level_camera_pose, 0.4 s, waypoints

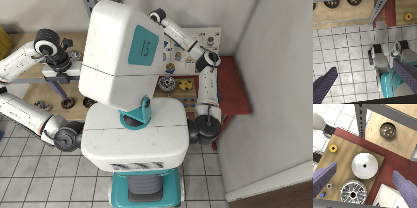R -68 688 727, -25 96 -10, -29 2 96, 128. L -326 581 433, 0 100 0, 100 0 4, 128. Base. Camera 912, -2 83 55, 100 2 0
R483672432475596490471502596128 L418645358500600500600500504128 B500500500

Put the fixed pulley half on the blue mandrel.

R481709432500600499469500595128 L419645358500600500600500504128
